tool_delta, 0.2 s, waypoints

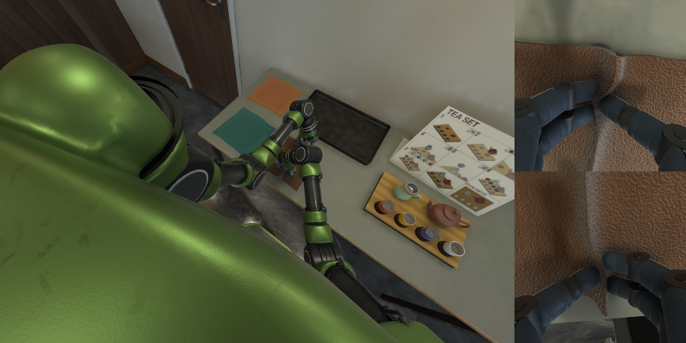R 129 775 355, 2 100 -1, 80 -2 -60, 2, tips 0 -9 142, 12 10 145, -12 11 144. L 233 775 491, -1 100 2, 80 2 -60, 0, tips 0 8 142, 12 -9 144, -12 -10 144. Base. Head 37 65. Camera 807, 0 91 42, 100 0 0

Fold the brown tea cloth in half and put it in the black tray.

R500501481500500500498t500509496i500492497m500492498 L500500480500500500500t500491496i500507497m500507497 B500500500
